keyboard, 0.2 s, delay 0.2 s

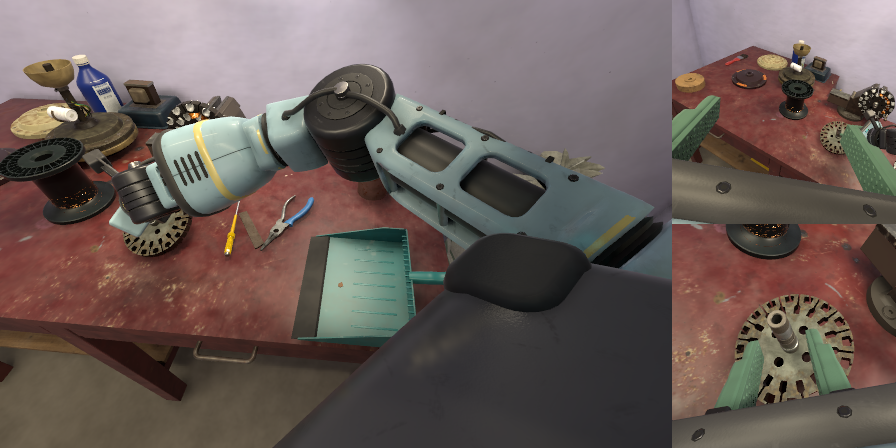R -389 403 421, -60 62 50, 37 -34 86, 40. L -503 19 -42, -38 26 89, 92 11 37, 110. Camera 525, 0 73 68, 100 0 0

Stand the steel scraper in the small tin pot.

R> a13 f15 w12
